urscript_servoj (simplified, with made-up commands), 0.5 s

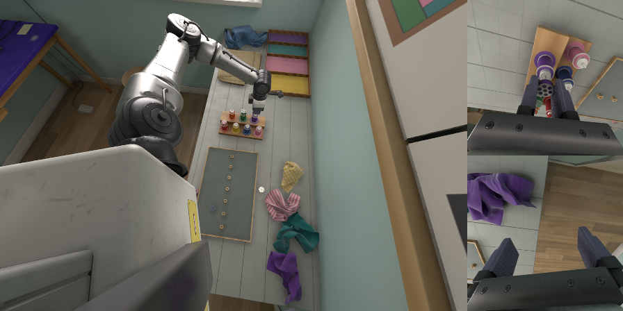R joints 16 69 -52 131 -129 79 -123, 293 -322 149, 0 0 -100, 0 -100 0, 94. L joints 41 79 -72 95 78 -61 3, 389 537 142, 0 0 -100, -26 -97 0, 24. Torso joints 552. Head 79 69. Camera 171 55 815, 7 35 -93, 98 -20 0
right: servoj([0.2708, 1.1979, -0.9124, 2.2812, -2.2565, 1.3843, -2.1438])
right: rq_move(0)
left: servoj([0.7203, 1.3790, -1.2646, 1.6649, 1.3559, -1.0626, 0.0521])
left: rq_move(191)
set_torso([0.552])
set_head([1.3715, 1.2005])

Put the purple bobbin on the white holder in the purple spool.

left: servoj([0.6980, 1.3517, -1.2755, 1.6345, 1.3315, -1.0319, 0.0582])
left: rq_move(150)
